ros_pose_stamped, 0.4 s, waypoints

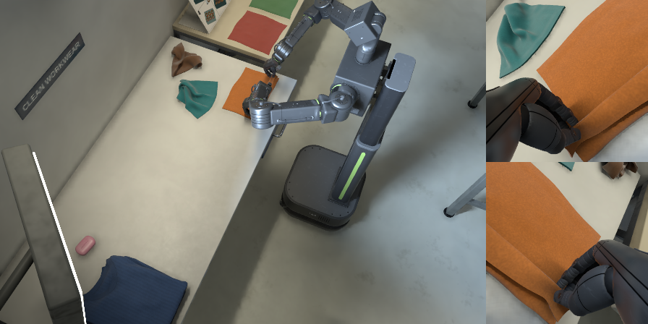R 461 -129 848, -29 0 -96, 96 0 -29, 1, tips 13 32 104, 16 46 105, 3 46 105, -11 40 103, -23 42 92. L 464 117 848, -29 0 -96, -96 0 29, 2, tips 13 -32 104, 17 -47 106, 3 -45 105, -11 -41 102, -23 -43 92. Base. Camera 50 1347 2641, 17 -46 -87, -92 -39 3
right_pose: {position: {x: 0.4609, y: -0.1293, z: 0.8484}, orientation: {x: -0.698, y: -0.701, z: 0.106, w: 0.103}}
right_gripper: {position: 0.0014}
right_thumb: {thumb_x: 0.0127, thumb_y: 0.0320, thumb_z: 0.1037}
right_index: {index_x: 0.0162, index_y: 0.0462, index_z: 0.1052}
right_middle: {middle_x: 0.0032, middle_y: 0.0457, middle_z: 0.1053}
right_ring: {ring_x: -0.0109, ring_y: 0.0401, ring_z: 0.1027}
right_little: {little_x: -0.0235, little_y: 0.0416, little_z: 0.0921}
left_pose: {position: {x: 0.4643, y: 0.1173, z: 0.8485}, orientation: {x: 0.699, y: -0.700, z: -0.107, w: 0.104}}
left_gripper: {position: 0.0015}
left_thumb: {thumb_x: 0.0134, thumb_y: -0.0318, thumb_z: 0.1038}
left_index: {index_x: 0.0172, index_y: -0.0465, index_z: 0.1058}
left_middle: {middle_x: 0.0031, middle_y: -0.0454, middle_z: 0.1048}
left_ring: {ring_x: -0.0109, ring_y: -0.0414, ring_z: 0.1022}
left_little: {little_x: -0.0235, little_y: -0.0426, little_z: 0.0920}
base: {forward: 0.0000, left: 0.0000, turn_left: 0.000}

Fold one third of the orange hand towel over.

right_pose: {position: {x: 0.4772, y: -0.1290, z: 0.8279}, orientation: {x: -0.694, y: -0.698, z: 0.125, w: 0.123}}
right_gripper: {position: 0.0000}
right_thumb: {thumb_x: 0.0145, thumb_y: 0.0505, thumb_z: 0.0954}
right_index: {index_x: 0.0164, index_y: 0.0344, index_z: 0.1003}
right_middle: {middle_x: 0.0038, middle_y: 0.0404, middle_z: 0.1024}
right_ring: {ring_x: -0.0109, ring_y: 0.0399, ring_z: 0.1026}
right_little: {little_x: -0.0234, little_y: 0.0425, little_z: 0.0921}
left_pose: {position: {x: 0.4797, y: 0.1177, z: 0.8270}, orientation: {x: 0.695, y: -0.697, z: -0.125, w: 0.124}}
left_gripper: {position: 0.0000}
left_thumb: {thumb_x: 0.0154, thumb_y: -0.0514, thumb_z: 0.0958}
left_index: {index_x: 0.0166, index_y: -0.0345, index_z: 0.1013}
left_middle: {middle_x: 0.0040, middle_y: -0.0392, middle_z: 0.1028}
left_ring: {ring_x: -0.0109, ring_y: -0.0399, ring_z: 0.1022}
left_little: {little_x: -0.0235, little_y: -0.0416, little_z: 0.0920}
base: {forward: -0.0001, left: -0.0001, turn_left: 0.000}
